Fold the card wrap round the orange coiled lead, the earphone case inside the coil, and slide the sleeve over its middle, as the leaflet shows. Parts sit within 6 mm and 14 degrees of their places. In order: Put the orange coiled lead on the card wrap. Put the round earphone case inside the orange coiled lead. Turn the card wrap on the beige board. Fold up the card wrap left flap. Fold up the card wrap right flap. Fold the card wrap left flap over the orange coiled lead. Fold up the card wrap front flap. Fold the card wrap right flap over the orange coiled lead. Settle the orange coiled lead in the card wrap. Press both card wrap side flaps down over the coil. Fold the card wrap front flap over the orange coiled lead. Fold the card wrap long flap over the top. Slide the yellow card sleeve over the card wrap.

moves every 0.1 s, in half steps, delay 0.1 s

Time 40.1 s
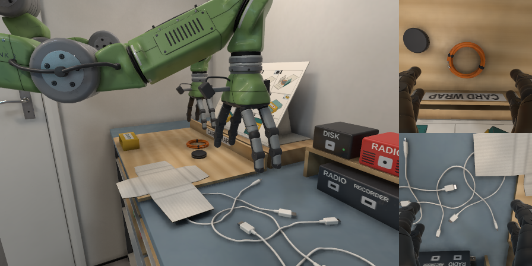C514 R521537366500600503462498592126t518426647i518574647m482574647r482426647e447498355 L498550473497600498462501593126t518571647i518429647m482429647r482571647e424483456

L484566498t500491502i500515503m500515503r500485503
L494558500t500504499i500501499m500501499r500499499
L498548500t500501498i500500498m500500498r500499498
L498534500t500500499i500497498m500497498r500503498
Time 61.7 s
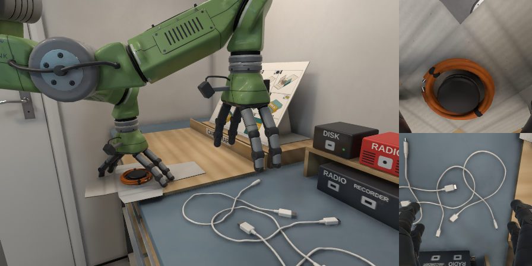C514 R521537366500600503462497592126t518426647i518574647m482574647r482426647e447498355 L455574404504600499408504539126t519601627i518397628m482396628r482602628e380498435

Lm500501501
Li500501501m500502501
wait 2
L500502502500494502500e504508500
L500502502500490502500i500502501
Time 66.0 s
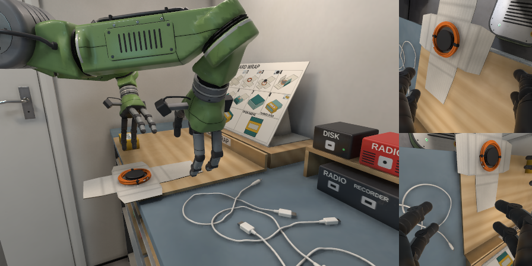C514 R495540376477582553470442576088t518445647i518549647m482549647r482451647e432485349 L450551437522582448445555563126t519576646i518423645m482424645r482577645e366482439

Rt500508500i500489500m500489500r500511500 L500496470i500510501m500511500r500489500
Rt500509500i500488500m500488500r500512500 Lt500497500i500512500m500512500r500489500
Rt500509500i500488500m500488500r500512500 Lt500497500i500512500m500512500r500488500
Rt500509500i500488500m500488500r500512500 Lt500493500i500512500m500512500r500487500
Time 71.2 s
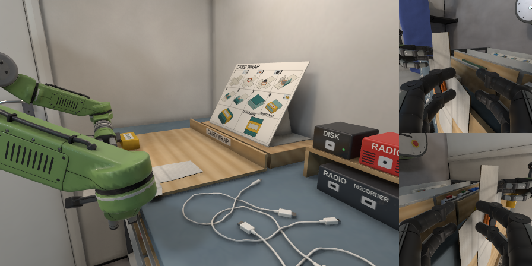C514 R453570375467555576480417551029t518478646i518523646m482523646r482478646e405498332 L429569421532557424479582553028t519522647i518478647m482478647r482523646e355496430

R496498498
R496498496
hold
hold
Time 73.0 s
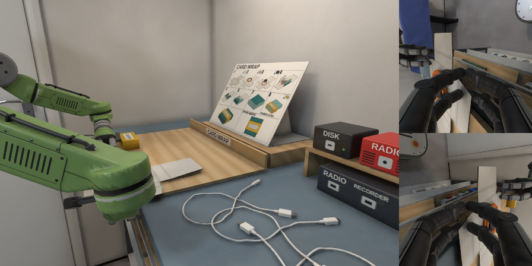C514 R452570375467555577480417551000t518494647i518508647m482508647r482489647e405498332 L429569421532557424479582553000t519506647i518492647m482489646r482510646e355496430

Rt500510494i500486492m500485492r500515492 Lr500495500
Rt500515491i500478487m500477487r500523488 Lt500496498i500507497m500504499r500496498
R498500500t500515491i500478487m500476486r500522488 Lt500490495i500514493m500512495r500490494
Rt500515492m500477487 Lt500485492i500522488m500520491r500482490
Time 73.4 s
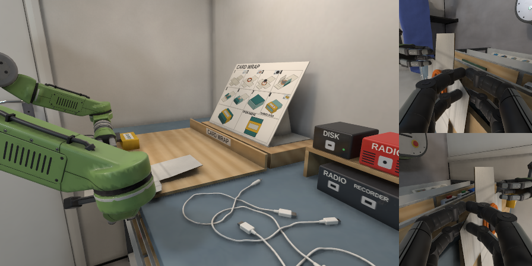C514 R452570375467555577480416551000t518496646i518506646m482507646r482492645e405498332 L428569421532557424479582553000t519506647i518493648m482488646r482507647e355496430

Lt500482491i500526485m500523488r500479488
Lt500483491m500523488
R498498500496500500500 L498496500502500500500r500480488
R498492502490500496500 L498492500508500504500
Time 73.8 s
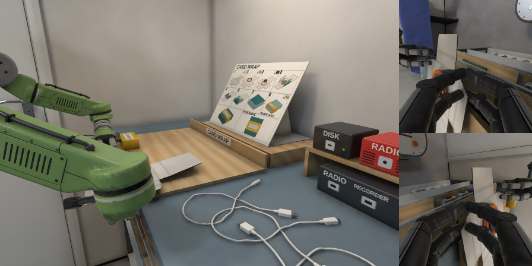C514 R452570375467555577480416551000t518496645i518506646m482507646r482493645e405498332 L429569421532557424479582553000t519504646i518494647m482490646r482504645e355496430

R498486504484500492500 L500488498516500508500
R496484504478500490500 L500486496522500510500
R494486506474500488500 L502486492526500512500
R494486508472500488500 L502486490528500514500
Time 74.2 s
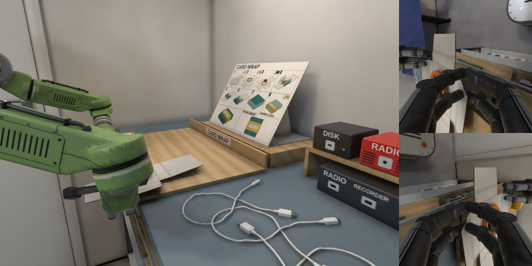C514 R452568375469564570476423559000t518496645i518506646m482507646r482493645e400497333 L429567421529565430476576561000t519504646i518494647m482491646r482504645e353494427

R494488510470500486500 L502486490530500514500
R494488512468500484500 L504488488532500514500
R494490516464500484500 L508490488536502516500
R498492520462500484500 L514494488538502518500
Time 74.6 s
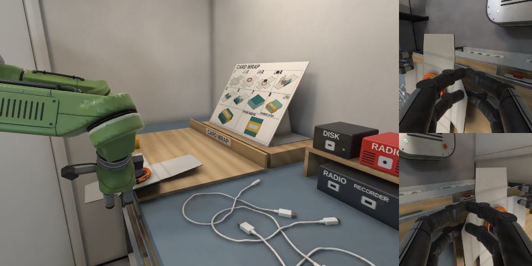C514 R451566377477581554469441574000t518496645i518506646m482506645r482493645e392495333 L430565419522581446469558575000t519504646i518494647m482492645r482505645e349491424

R502496522462502482500 L520496490538502518500
R506498522462502482500 L524498492538502518500r500480489
R506500522462502484500 L524500494538502518500
R506502524464500484500 L522500492538502518500
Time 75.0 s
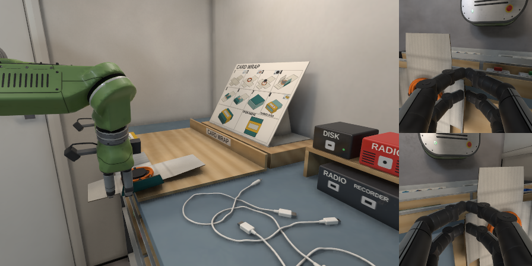C514 R452565380488595530464468588000t518496645i518506646m482505645r482493644e389494334 L433565418510595471464531588000t519504646i518494647m482492645r482504644e352489424

R502502520470500486500 L518500490532502514500
R498502516478500490500 L510502488522502510500
R498502510488500494500 L502504490512502506500
hold
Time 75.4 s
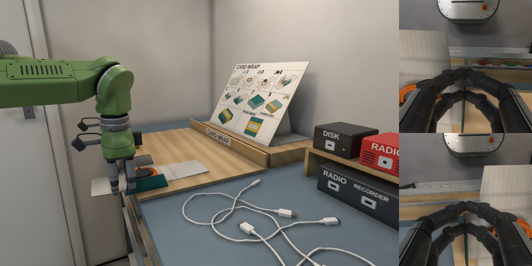C514 R453565383498600508463491593000t518496645i518506646m482506645r482494644e391493336 L436566417501600493463507593000t519504646i518494647m482492645r482504644e360488423

R498496502500500502500 L498500498
R498488502 L498492500496500500500
R496484502504498504500 L498484498494500498500
R494482504508498504500 L500480494492500498500
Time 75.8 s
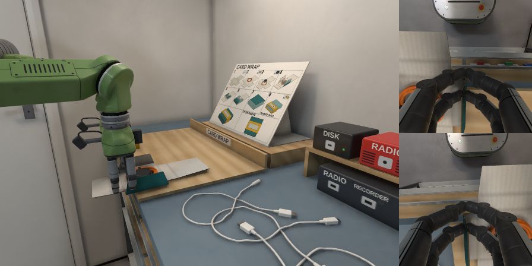C514 R453564384499600506463494593000t518496645i518506646m482506646r482494644e392493337 L436565417500600495463505593000t519504646i518494647m482492645r482504644e360487423

R494482508510500504500 L500480490492502498500
R492482512508500504500 L502482488492502496500
R490486516 L504486484
R490488516504500502500 L506488482494500498500
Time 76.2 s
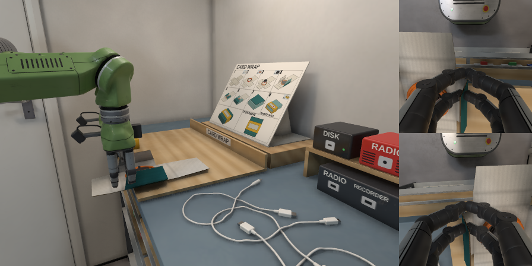C514 R453560385496599512463488592000t518496645i518506646m482506646r482494644e391492336 L437561415502599490463510593000t519504646i518494647m482492646r482504644e359486423

R492492514504500502500 L506492486
L502496492
R500500498504498502500 L498500502498500498500
R502502488 L492502512496500498500
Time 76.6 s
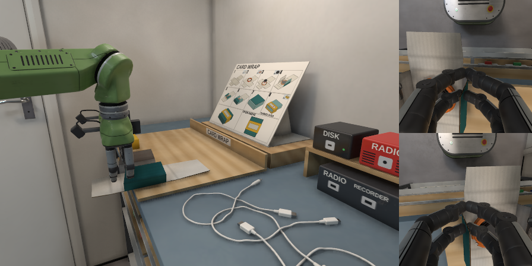C514 R451559388495599513464486592000t518496645i518506646m482506646r482494644e391491336 L438560413502599488463512592000t519504646i518494647m482492646r482504644e360486423

R504506482506500502500 L490506518494500498500
R506508480508500502500 L490508518492500496500
R506508484508500502500 L490508514
L494504508
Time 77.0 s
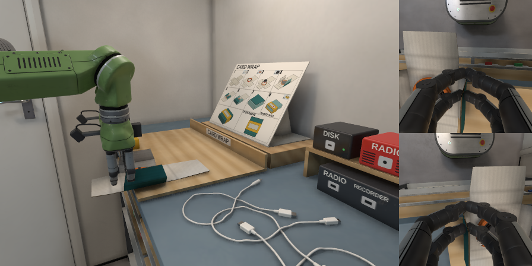C514 R453560385494598517463481591000t518496645i518506646m482506646r482494644e391492335 L437561416504599484463517592000t519504646i518494647m482492646r482504644e358487423

hold
hold
hold
R498498502504500502500t500510494i500482490m500482490r500515493 L500498496494500496500t500487493i500522488m500518491r500485492
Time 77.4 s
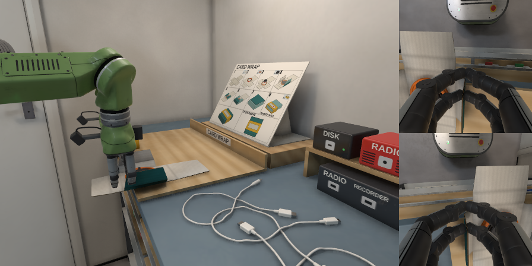C514 R453560384493598519463480591000t518496645i518506646m482506646r482494644e390492335 L436561417505598483464518591000t519504646i518494647m482492646r482504644e357487424

R496496504510500504500t500494499i500501497m500500497r500497499 L500496494488500494500t500501497i500505495m500503496r500500498
R496494502514500506500t500475501i500522501m500522501r500477503 L498494498484500494500t500517500i500485499m500487500r500518502
R498494496518500508500t500470502i500530502m500529501r500471503 L496494504482500492500t500522500i500477500m500481501r500523502
R502494492522500510500t500477501m500527501r500474502 L494494508480500490500m500480503r500522503
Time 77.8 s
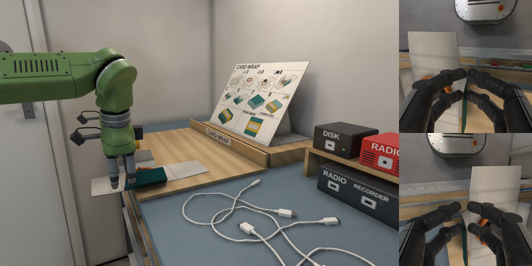C514 R453560384490596526464472589020t518480646i518516645m482516646r482482646e390492335 L437560416508596474464527589009t519515646i518489645m482486645r482513645e356487424

R508494490524500510500m500514500r500487500 L494494510476500488500m500489501r500512501
R526494500518500508500m500505500 L498492512470500486500m500496500r500504500
R544494512512500506500 L498492516464500486500
R556492526510500504500 L502492518458500484500
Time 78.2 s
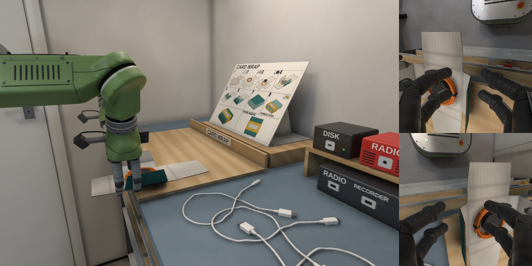C514 R457559384484590540467457584055t518464646i518535647m482536647r482464646e393492335 L436558418516589456468547582039t519528646i518472646m482472646r482528646e354488425

R562490534510500504500 L504492518454500480500
R564490534508500504500 L504492516454500480500
R560492528508500502500 L502492516458500480500
R546494520506502502500 L500494512468500484500
